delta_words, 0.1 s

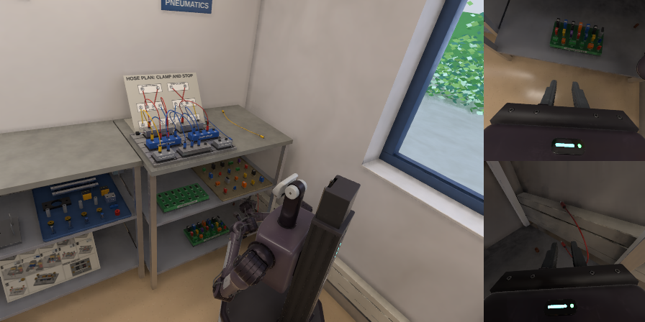R 238 1307 1688, 22 42 88, 97 0 -24, 26. L 111 1231 1257, -38 82 43, 75 1 66, 30. Base. Camera 1612, 7 51 86, 99 -14 0

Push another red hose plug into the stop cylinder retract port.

R down 1 L down 1 away 1 B532489499
